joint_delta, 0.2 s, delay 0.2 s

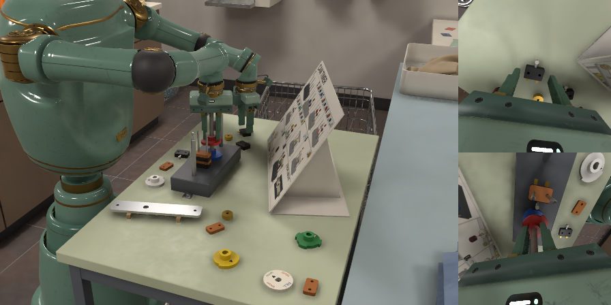R joints 99 8 -100 98 -119 96 -48, 415 25 106, 0 0 -100, -94 -33 0, 23. L joints 52 53 -54 110 103 -116 -57, 443 286 31, 0 0 -100, 60 -80 0, 57. Torso joints 306. Base. Camera 814 -1149 662, -26 86 -44, 96 29 0

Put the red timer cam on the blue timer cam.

R500499500501499500502514 B500500500
